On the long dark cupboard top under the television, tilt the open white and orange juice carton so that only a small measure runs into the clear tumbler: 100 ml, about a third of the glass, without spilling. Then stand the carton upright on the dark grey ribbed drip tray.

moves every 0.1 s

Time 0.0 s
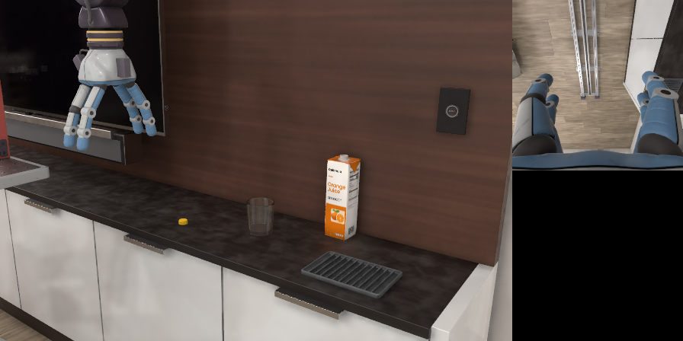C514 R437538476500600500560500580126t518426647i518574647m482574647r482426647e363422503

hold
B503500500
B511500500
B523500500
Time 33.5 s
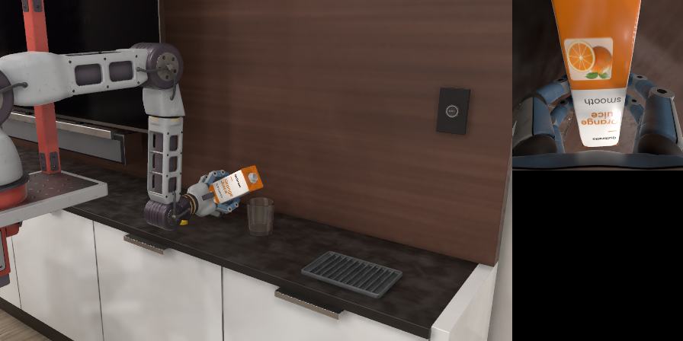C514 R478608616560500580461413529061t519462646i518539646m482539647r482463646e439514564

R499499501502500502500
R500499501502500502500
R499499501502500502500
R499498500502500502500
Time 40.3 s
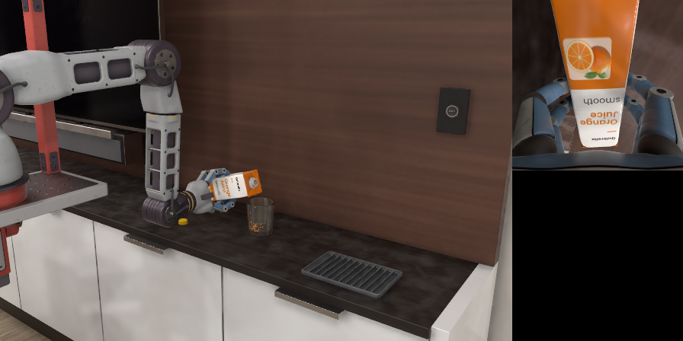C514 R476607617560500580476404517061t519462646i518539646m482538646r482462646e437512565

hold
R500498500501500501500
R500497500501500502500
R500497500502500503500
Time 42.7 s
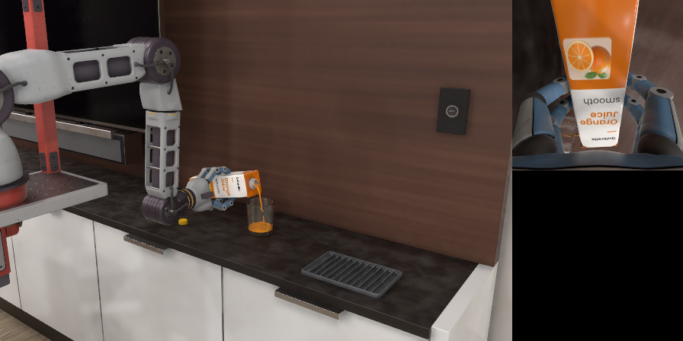C514 R476605617560500580482402513061t519462646i518538646m482538646r482462646e437511565

hold
hold
hold
hold
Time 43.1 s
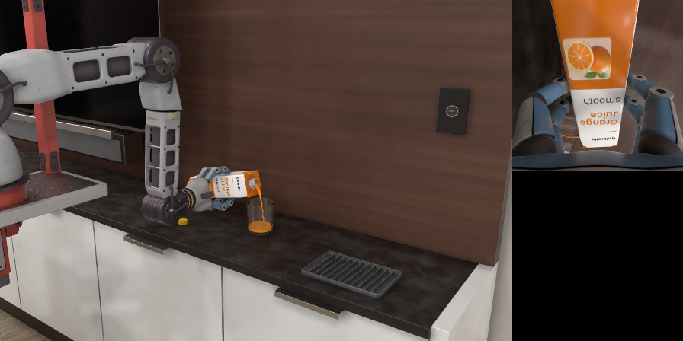C514 R476605617560500580483402513061t519462646i518538646m482538646r482462646e437510565

hold
hold
hold
hold
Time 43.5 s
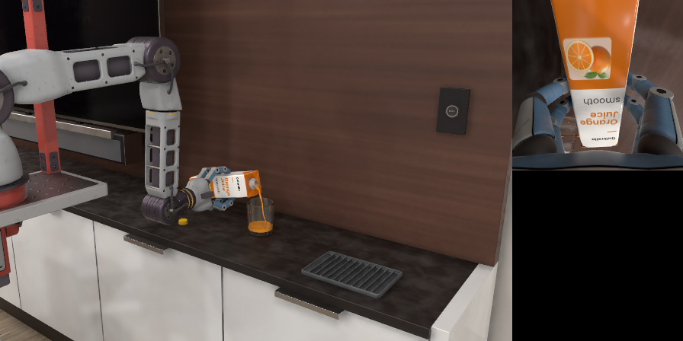C514 R476605617560500580483402513061t519462646i518538646m482538646r482462646e437510565

hold
hold
R500498500501500501500
hold
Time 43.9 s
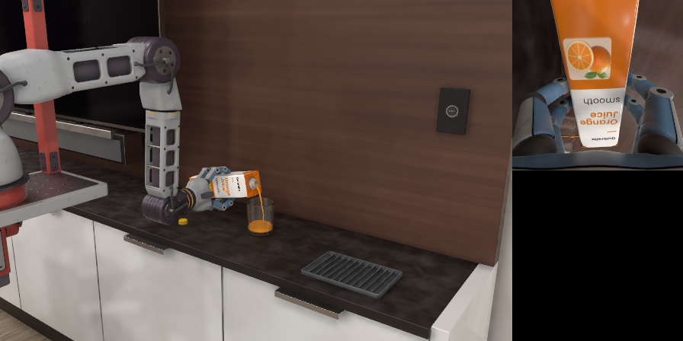C514 R476605617560500580483402513061t519462646i518538646m482538646r482462646e437510565

hold
hold
hold
hold
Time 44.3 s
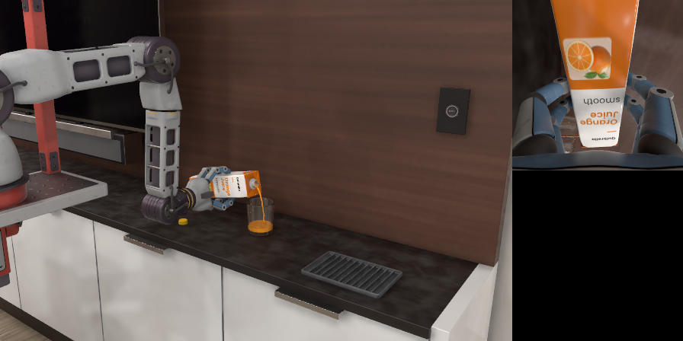C514 R476605617560500580484402513061t519462646i518538646m482538646r482462646e437510565

hold
hold
hold
hold
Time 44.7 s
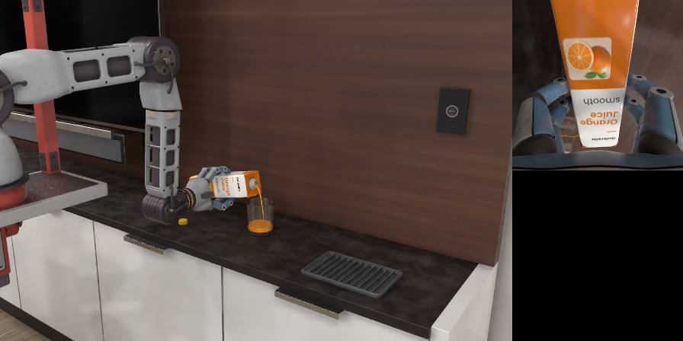C514 R476605617560500580484402513061t519462646i518538646m482538646r482462646e437510565

hold
R500498500501500501500
hold
R500497500
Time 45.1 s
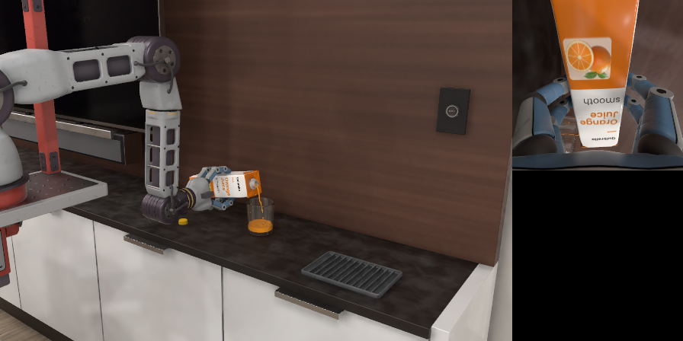C514 R476605617560500580484402512061t519462646i518538646m482538646r482462646e437510565

R500498500501500501500
hold
hold
hold
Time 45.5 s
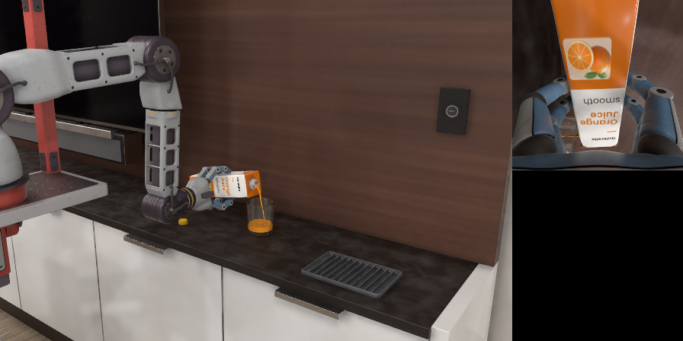C514 R476605617560500580485402512061t519462646i518538646m482538646r482462646e437510565

hold
hold
hold
hold
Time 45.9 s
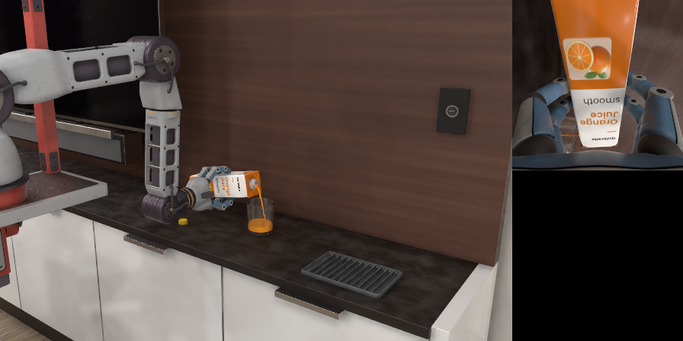C514 R476605617560500580485402512061t519462646i518538646m482538646r482462646e437510565

hold
hold
hold
hold
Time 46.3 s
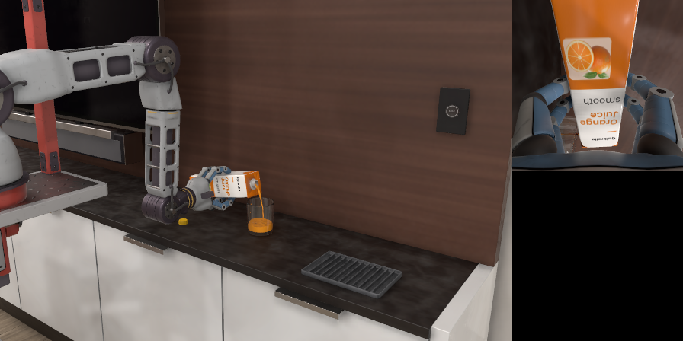C514 R476605617560500580485402512061t519462646i518539646m482538646r482462646e437510565

R499498500
hold
R500498500501500501500
R500498500
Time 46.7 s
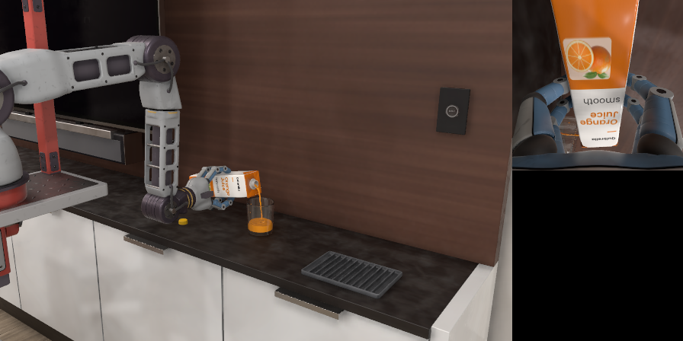C514 R476604617560500580486402511061t519462646i518538646m482538646r482462646e437510565

hold
hold
hold
hold
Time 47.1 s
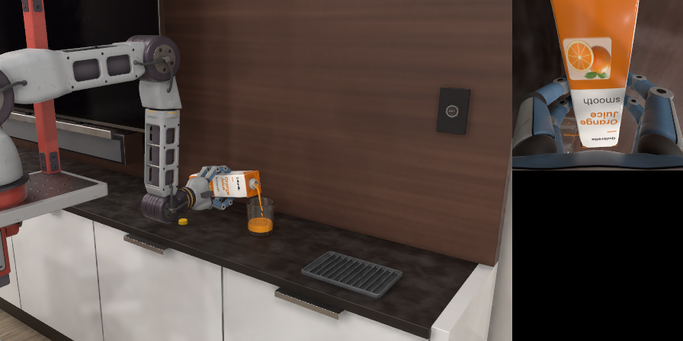C514 R476604617560500580486402511061t519462646i518539646m482538646r482462646e437509565

hold
hold
hold
hold
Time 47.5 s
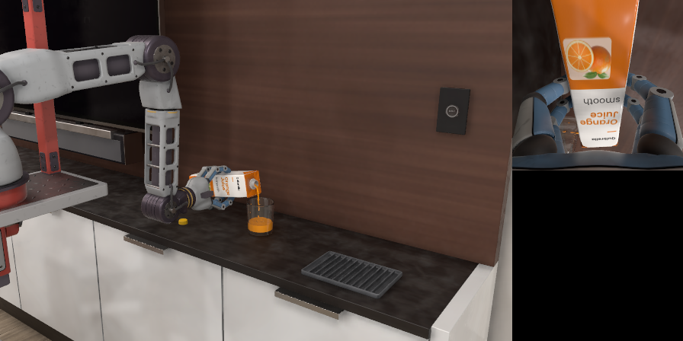C514 R476604617560500580486402511061t519462646i518539646m482538646r482462646e437509565

hold
hold
hold
hold
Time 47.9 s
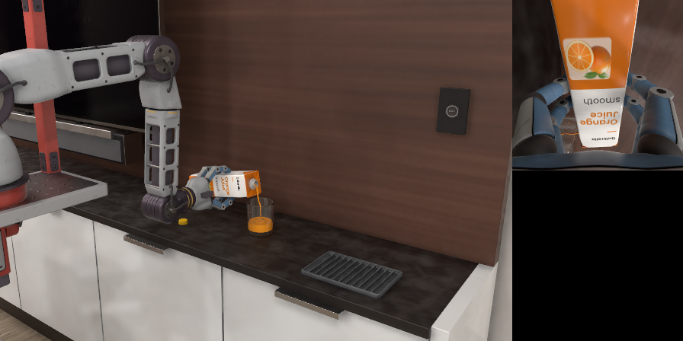C514 R476604617560500580486402511061t519462646i518539646m482538646r482462646e437509565

hold
hold
hold
hold
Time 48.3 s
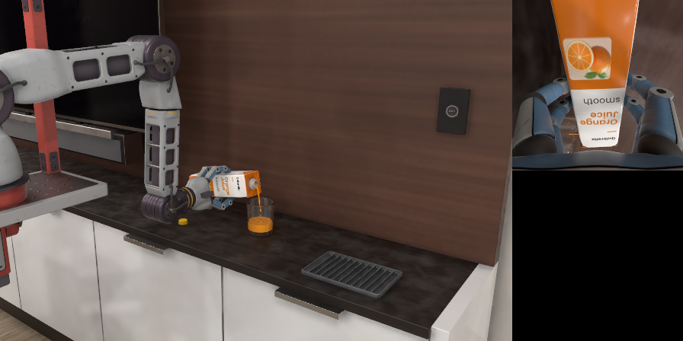C514 R476604617560500580486402511061t519462646i518539646m482538646r482462646e437509565

hold
hold
hold
R500499500
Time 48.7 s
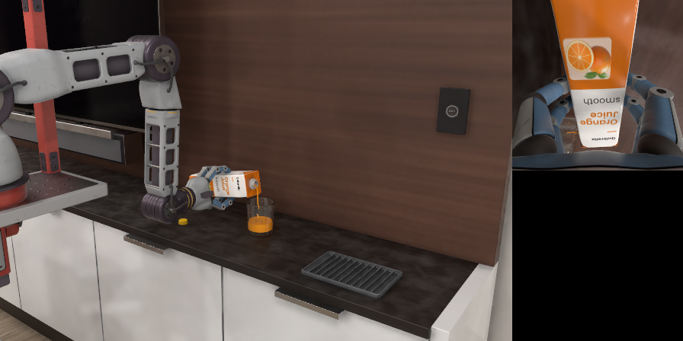C514 R476604617560500580486402511061t519462646i518539646m482538646r482462646e437509565

R500501500499500498500
R501503499497500495500
R501505499495500493500
R502506499494500491500
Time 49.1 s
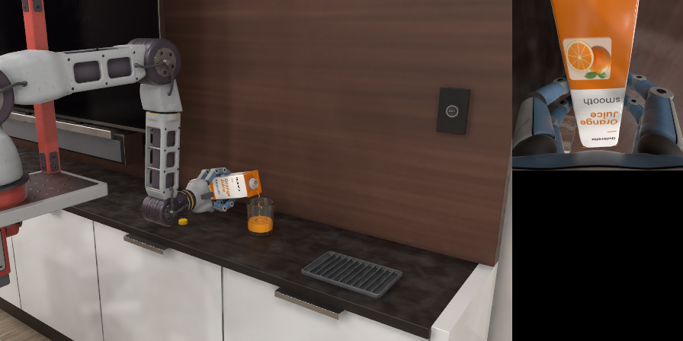C514 R476606617560500580478404517061t519462646i518538646m482538646r482462646e437511565

R502505499493500491500
R503504497493500491500
R503502497493500491500
R503501497494500491500
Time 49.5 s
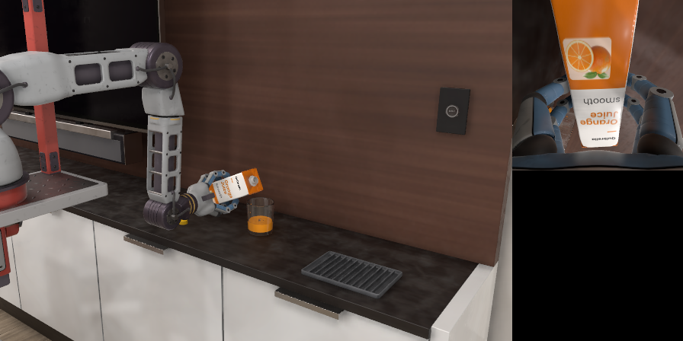C514 R478608616560500580465410526061t519462646i518538646m482538646r482462646e439513564

R503498498494500491500
R503496498494500492500
R503494498495500493500
R503494498496500495500
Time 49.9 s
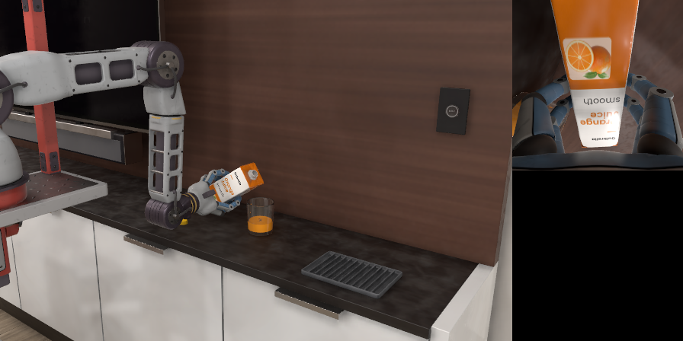C514 R479607615560500580456416533061t519462646i518539646m482538646r482462646e440513563

R502496498497500496500
R501497499
R501498500500500499500
hold
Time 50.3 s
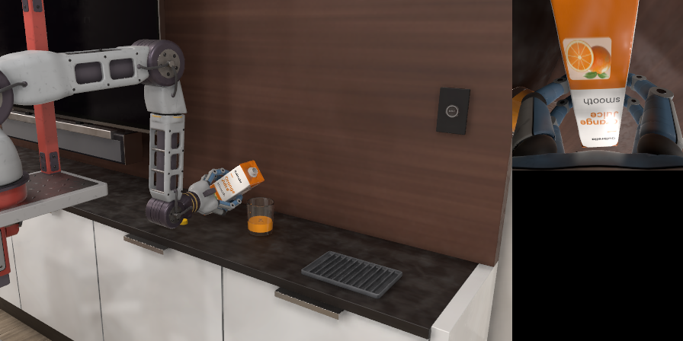C514 R479606615560500580452420536061t519462646i518539646m482538646r482462646e440512563

hold
hold
hold
hold
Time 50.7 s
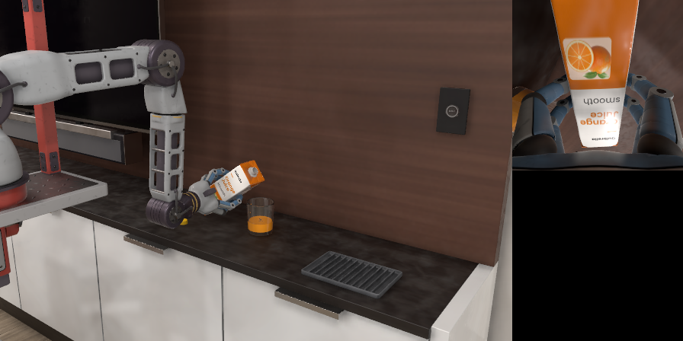C514 R479606615560500580452420536061t519462646i518539646m482538646r482462646e440512563

hold
hold
hold
hold
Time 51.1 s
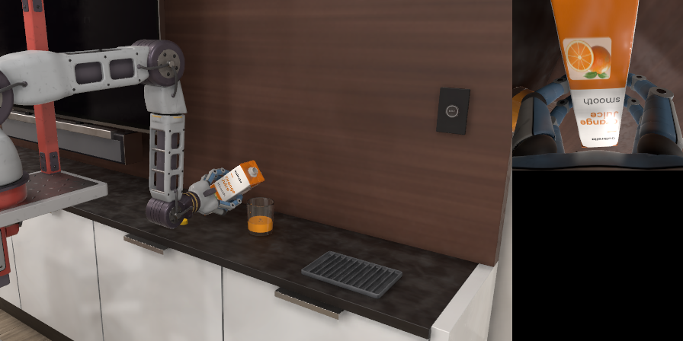C514 R479606615560500580452420536061t519462646i518539646m482538646r482462646e440512563

hold
hold
hold
hold
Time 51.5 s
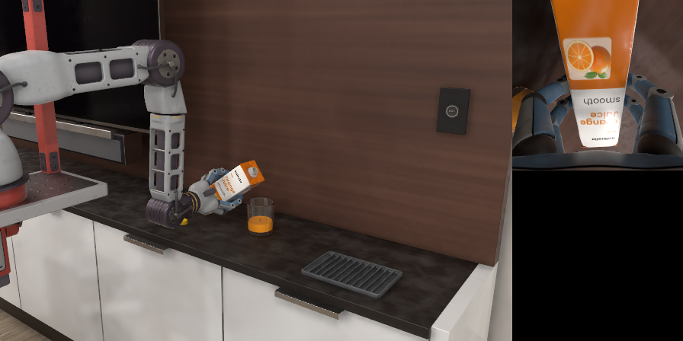C514 R479606615560500580452420536061t519462646i518539646m482538646r482462646e440512563

hold
hold
hold
hold
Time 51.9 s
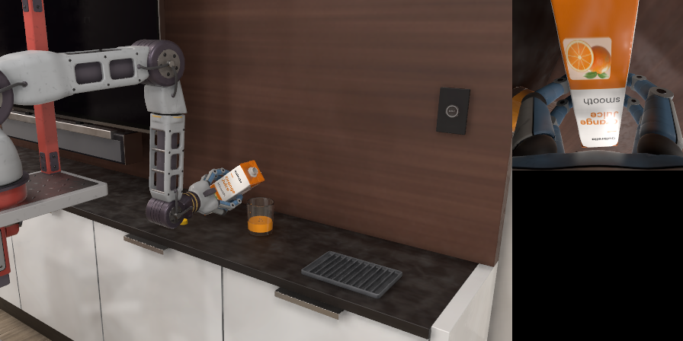C514 R479606615560500580452420536061t519462646i518539646m482538646r482462646e440512563

hold
hold
hold
hold
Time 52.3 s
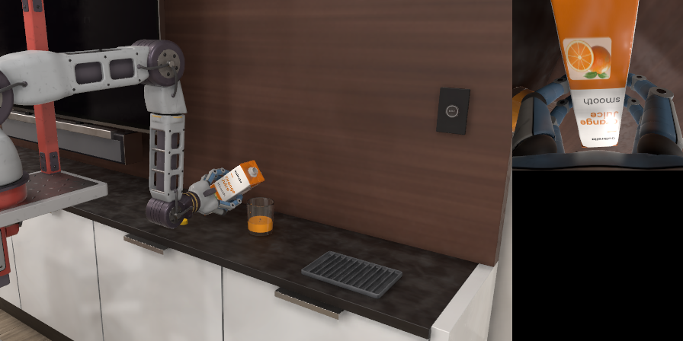C514 R479606615560500580452420536061t519462646i518539646m482538646r482462646e440512563

hold
hold
hold
hold
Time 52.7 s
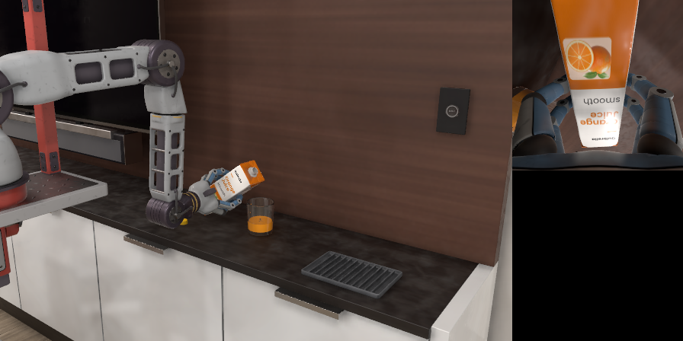C514 R479606615560500580452420536061t519462646i518539646m482538646r482462646e440512563

hold
hold
hold
hold
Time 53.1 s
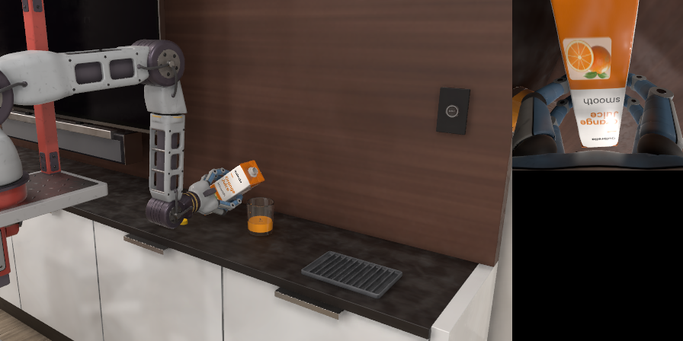C514 R479606615560500580452420536061t519462646i518539646m482538646r482462646e440512563

hold
hold
hold
hold
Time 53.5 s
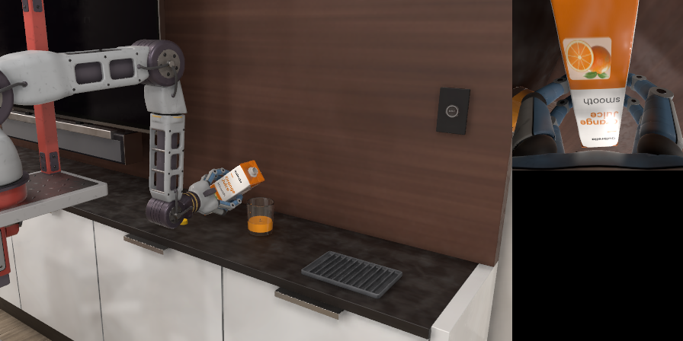C514 R479606615560500580452420536061t519462646i518539646m482538646r482462646e440512563

hold
R499499500501500501500
R499500500502500502500
R499500500503500503500
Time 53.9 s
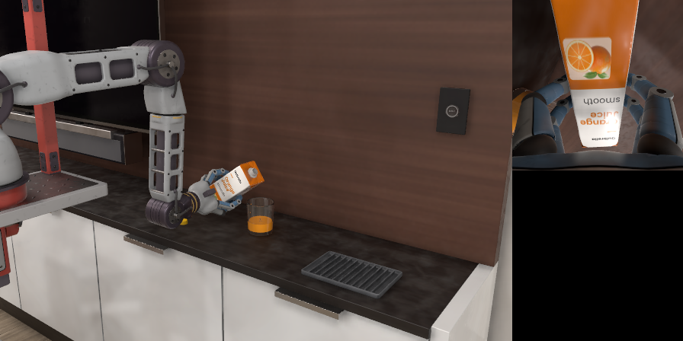C514 R479607615560500580454418535061t519462646i518539646m482538646r482462646e440512563

R499501501503500504500
R498501501503500504500
R498502501504500505500
R498501501505500506500
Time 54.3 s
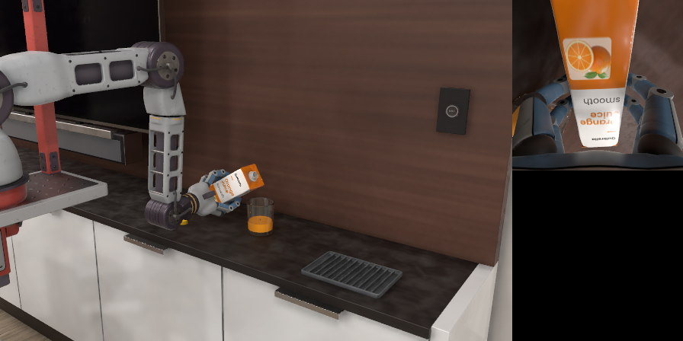C514 R479608615560500580459414531061t519462646i518539646m482538646r482462646e440513563

R498501502506500507500
R498499502506500508500
R498498501507500509500
R498495501507500509500
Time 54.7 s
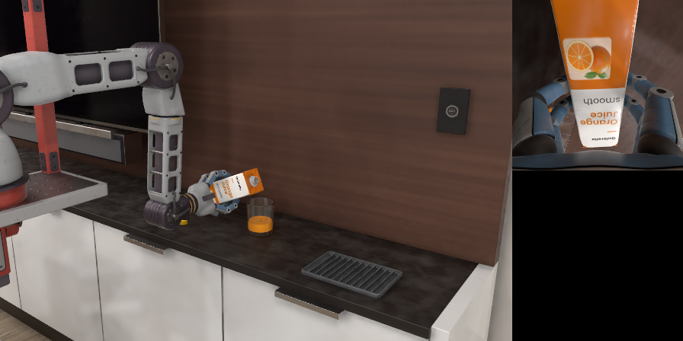C514 R478608616560500580469408523061t519462646i518538646m482538646r482462646e439513564

R498494501507500508500
R499493502506500508500
R499494501506500508500
R500493501506500507500
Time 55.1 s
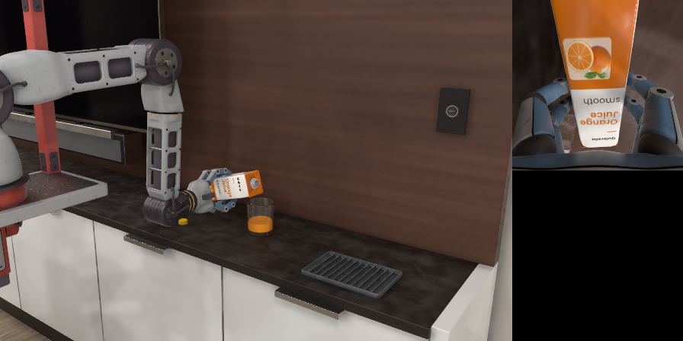C514 R477606616560500580480403516061t519462646i518538646m482538646r482462646e438511564

R500493500505500505500
R500494500504500504500
R500495500503500504500
R500496500502500503500
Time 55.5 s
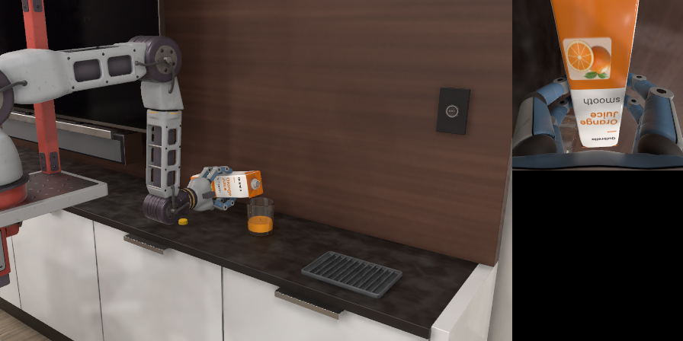C514 R477604616560500580485402511061t519462646i518538646m482538646r482462646e438510564

R500497500502500502500
hold
R500498500
hold
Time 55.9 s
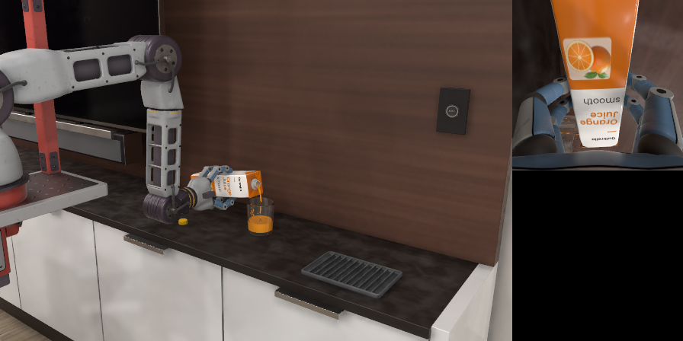C514 R477604616560500580486401510061t519462646i518538646m482538646r482462646e438509564

hold
hold
hold
hold
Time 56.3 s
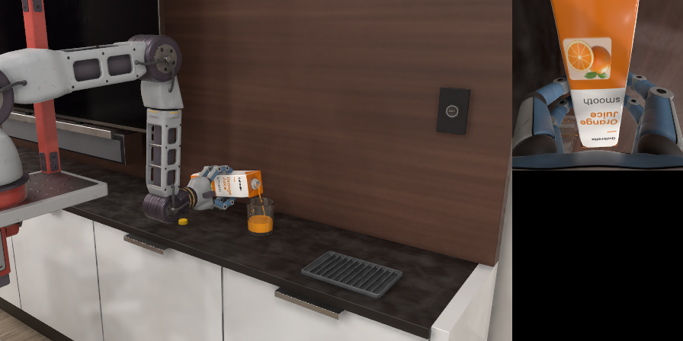C514 R477604616560500580486401510061t519462646i518538646m482538646r482462646e438509564

hold
hold
hold
hold
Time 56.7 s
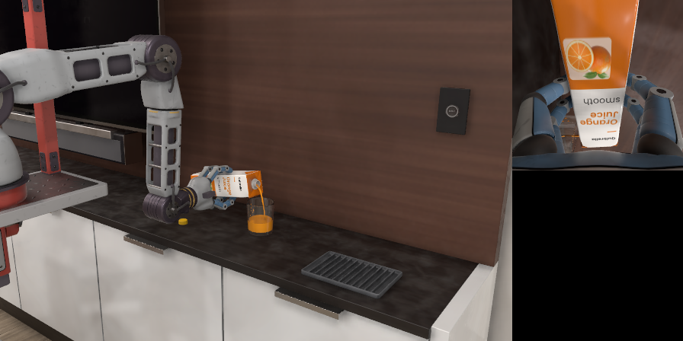C514 R477604616560500580486402510061t519462646i518538646m482538646r482462646e438509564

hold
hold
hold
R500501500499500498500
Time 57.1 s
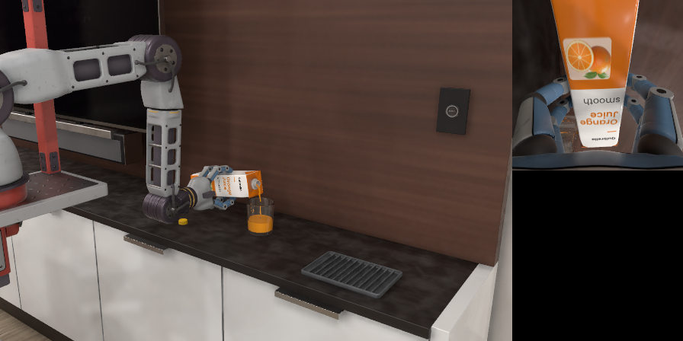C514 R477604616560500580486402510061t519462646i518539646m482538646r482462646e438509564

R500503500497500496500
R500506500495500493500
R500506499494500491500
R501506499493500491500
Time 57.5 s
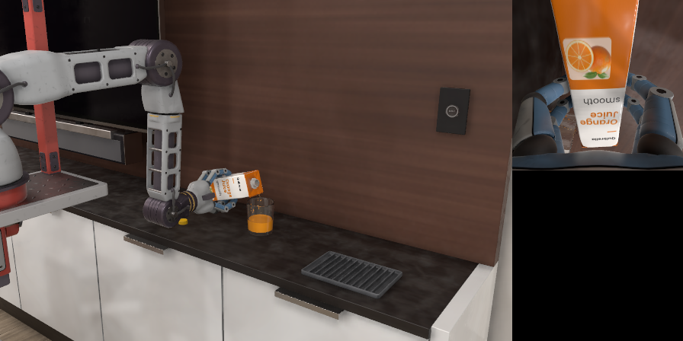C514 R477607616560500580475405518061t519462646i518538646m482538646r482462646e438512564

R502505499493500491500
R502503499493500491500
R502502498493500491500
R502498498494500491500
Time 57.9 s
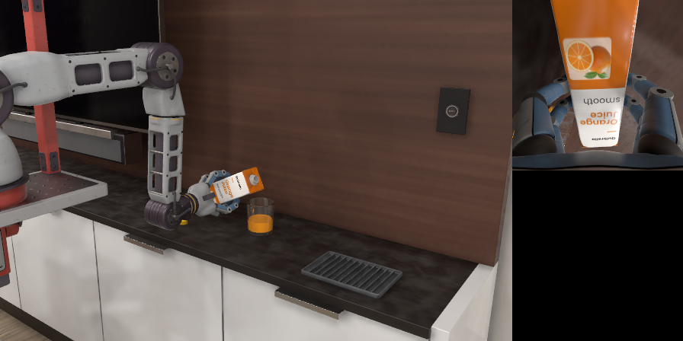C514 R478608615560500580465410527061t519462646i518539646m482538646r482462646e439514564

R502497498494500492500
R502495498495500493500
R502495498496500495500
R502496499498500496500
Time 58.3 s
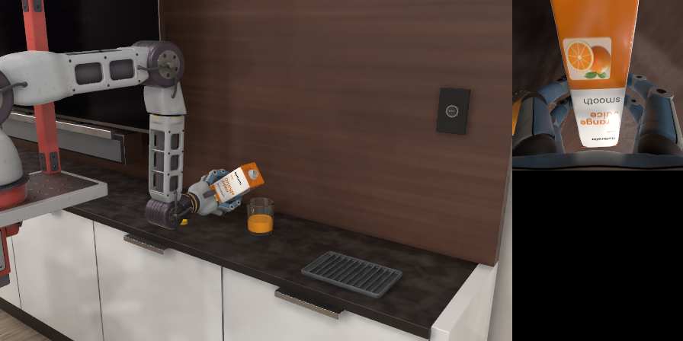C514 R479607615560500580455417534061t519462646i518539646m482538646r482462646e440513563

R501496500499500498500
hold
R500498499500500500500
hold
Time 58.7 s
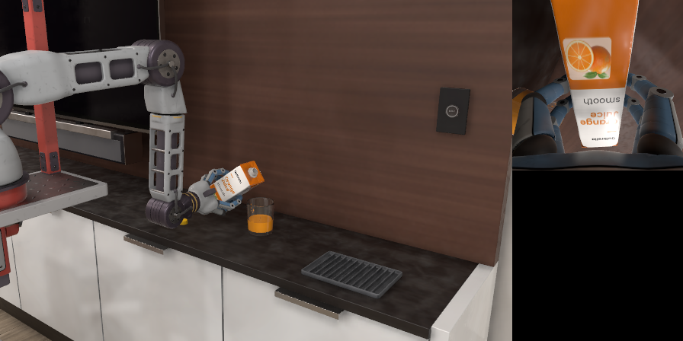C514 R479607614560500580453419535061t519462646i518539646m482538646r482462646e440512563

hold
R500498500
R500496500500500499500
R500494500499500498500
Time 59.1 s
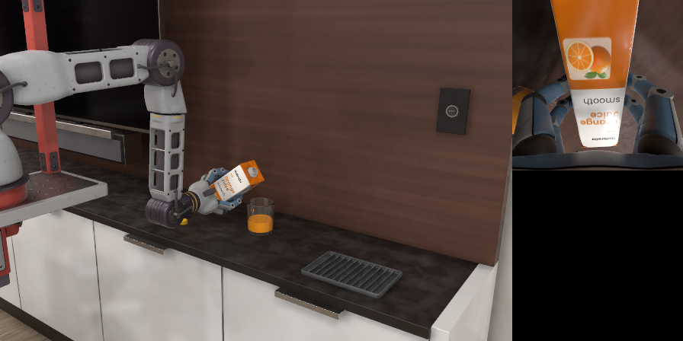C514 R479606614560500580452420536061t519462646i518539646m482538646r482462646e440512563

R501492500498500497500
R501489500497500496500
R501487499497500495500
R501485499496500494500
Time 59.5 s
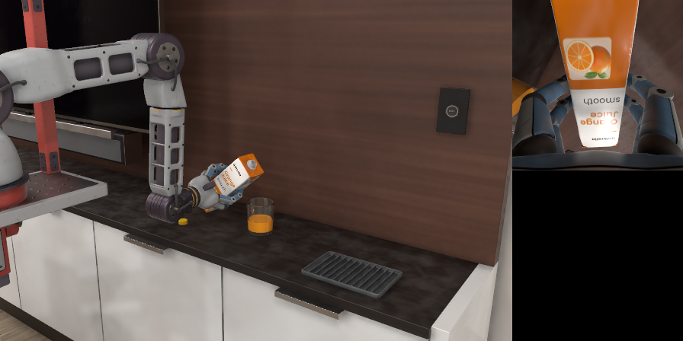C514 R480602614560500580447425539061t519462646i518539646m482538646r482462646e440508562

R502483498495500493500
R502478498494500492500
R502477496493500491500
R503474495493500490500
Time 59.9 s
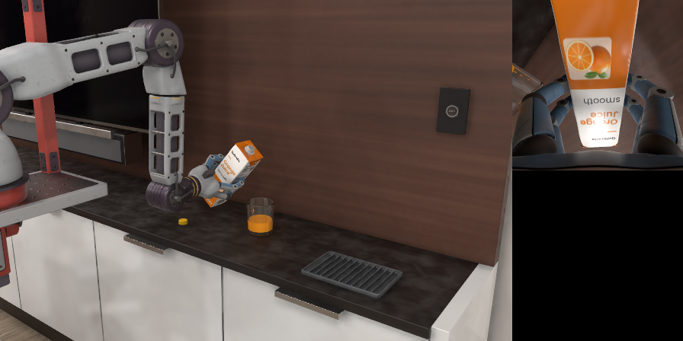C514 R480595613560500580440434545061t519462646i518539646m482538646r482462646e440500560

R504474493492500489500
R507472491491500487500
R509471488490500486500
R512472484490500485500
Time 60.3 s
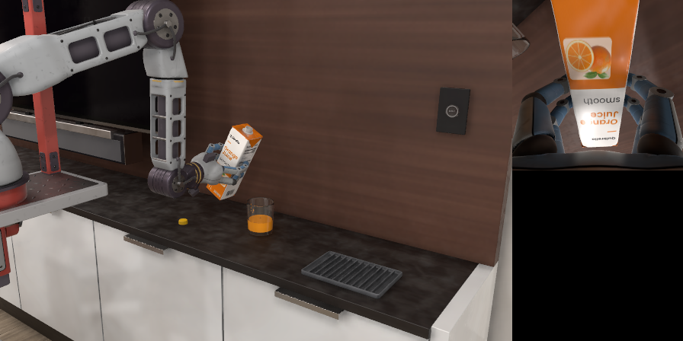C514 R483583609560500580428456554061t519462646i518539646m482538646r482462646e442490556

R515473481490500485500
R519476477490500486500
R521478474490500487500
R524482471491500489500
